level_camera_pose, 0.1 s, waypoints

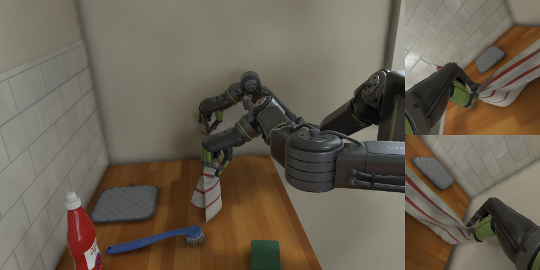R -20 438 1095, -29 93 21, -96 -27 -12, 0, tips 11 28 124, 19 38 121, 6 45 63, -10 43 56, -22 42 51. L -9 447 815, -27 96 -5, 96 27 -4, 0, tips 13 -27 124, 19 -40 121, 6 -45 63, -10 -42 56, -22 -42 51. Camera 1495, -3 39 92, 100 7 0
R495609524471593521404473488000t500500500i500500500m500500500r500500500l500500500 L498612454473596495596527496000t500500500i500500500m500500500r500500500l500500500

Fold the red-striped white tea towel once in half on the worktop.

R511619524467592521406469487000t507523492i504485491 L512621454470595495595530494000t506472490i504519488m500501501r499501501
